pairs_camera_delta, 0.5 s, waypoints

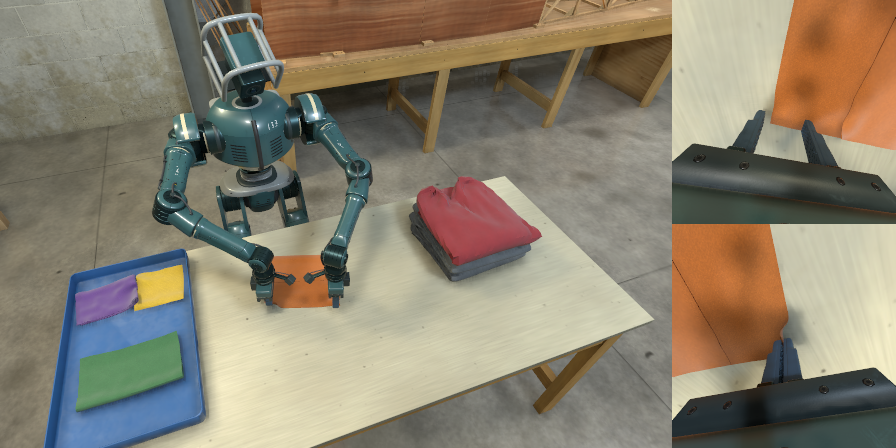R -221 253 1333, 0 72 70, 4 70 -72, 2. L -2 241 1340, 0 70 71, -4 -71 70, 52. Base. Camera 1938, 0 -71 -70

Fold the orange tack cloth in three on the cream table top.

R: position x=+0 y=+0 z=+0 rotation rx=-0.2 ry=+0.0 rz=+0.0 grip=+3 | L: position x=-2 y=+14 z=+3 rotation rx=+0.3 ry=+0.0 rz=+0.1 | base forward=+0 left=+0 turn_left=+0.0
